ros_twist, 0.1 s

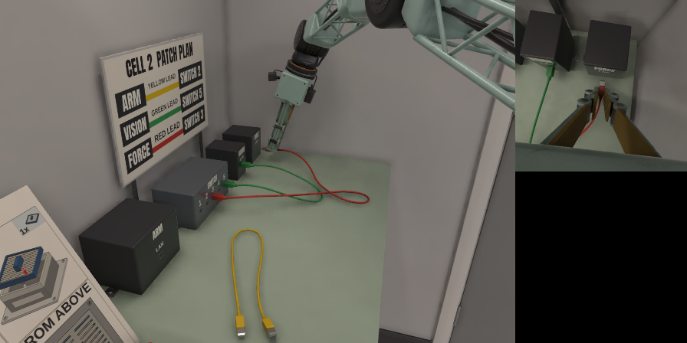R 683 -936 61, 31 0 -95, -1 -100 0, 13. Base. Camera 367 200 525, 28 -86 -43, -95 -31 0

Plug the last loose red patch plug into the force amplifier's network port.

twist: {linear: {x: 0.050, y: 0.006, z: 0.005}, angular: {x: 0.00, y: 0.00, z: 0.00}}
gripper: {position: 0.007}
cmd_vel: {linear: {x: 0.000, y: 0.000}, angular: {z: 0.00}}
